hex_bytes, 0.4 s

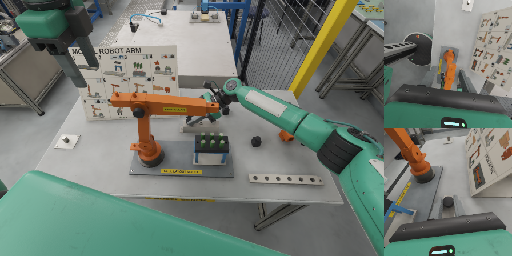R -7 557 476, -80 57 -18, -22 0 97, 26. L -219 222 321, 0 100 0, 4 0 100, 58. Base. Head 17 52. Camera 623, 0 79 61, 100 0 0

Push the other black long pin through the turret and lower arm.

9F780168B7C48017ABFFF800800800800800800791800800800800800
